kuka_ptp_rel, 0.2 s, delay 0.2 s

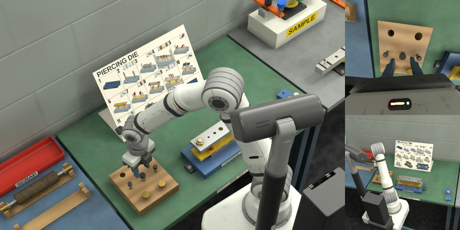R joints -39 19 120 0 41 23, 399 278 107, 0 0 -100, 28 -96 0, 41. Torso joints 466. Base. Camera -519 674 1556, 56 -33 -76, -55 -83 -5

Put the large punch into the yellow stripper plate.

PTP_REL {A1 -0.11, A2 0.81, A3 0.26, A4 -0.01, A5 -1.05, A6 0.12}
